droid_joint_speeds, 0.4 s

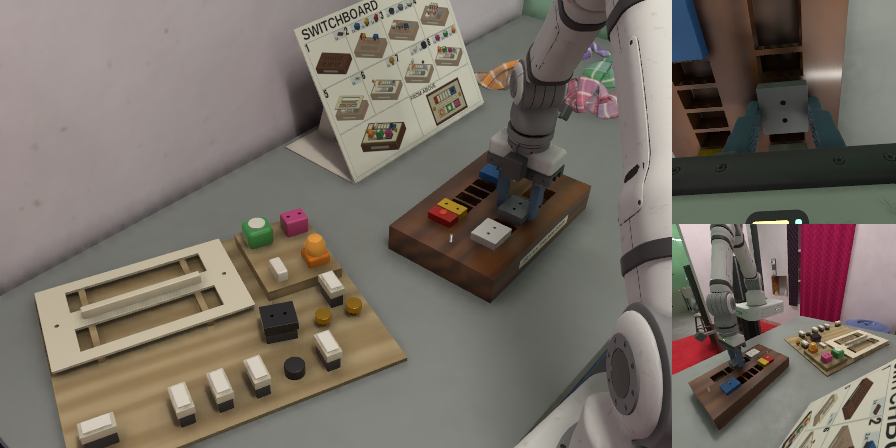R joints 42 47 97 -1 36 -139, 481 -382 70, 0 -1 -100, -99 -13 0, 44. Torso joints 554. Base. Camera -36 465 788, 59 -51 -62, -66 -75 -1

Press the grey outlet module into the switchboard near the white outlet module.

[0.00, 0.07, -0.03, 0.00, -0.04, 0.00, 0.71, -0.001, 0.000, 0.000, 0.000]
